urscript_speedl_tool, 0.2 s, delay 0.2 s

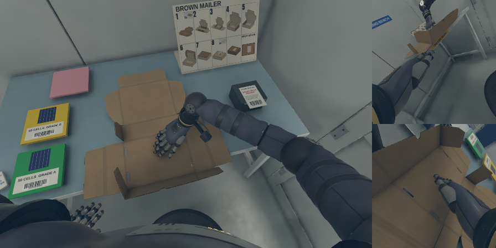R -17 661 317, 20 97 11, -90 23 -38, 28, tips 56 104 74, 27 141 100, 4 153 102, -18 145 97, -40 122 85. L -329 736 12, 24 89 40, -46 46 -76, 30, tips 56 -104 74, 27 -144 97, 4 -153 102, -18 -145 97, -39 -123 85. Base. Head 7 58. Camera 1475, 0 85 53, 100 0 0

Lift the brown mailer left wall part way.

speedl(in_tool([0.000, 0.000, 0.000, 0.00, 0.00, 0.00]), a=5) # right
rq_move(221) # right
set_thumb([0.000, 0.000, 0.000]) # right
set_index([0.000, 0.000, 0.000]) # right
set_middle([0.000, 0.000, 0.000]) # right
set_ring([0.000, 0.000, 0.000]) # right
set_little([0.000, 0.000, 0.000]) # right
speedl(in_tool([-0.061, -0.082, 0.046, 0.00, 0.00, 0.00]), a=5) # left
rq_move(177) # left
set_thumb([0.000, 0.000, 0.000]) # left
set_index([0.000, 0.000, 0.000]) # left
set_middle([0.000, 0.000, 0.000]) # left
set_ring([0.000, 0.000, 0.000]) # left
set_little([0.000, 0.000, 0.000]) # left
set_base([0.000, 0.000, 0.00])
set_head([0.00, 0.00])
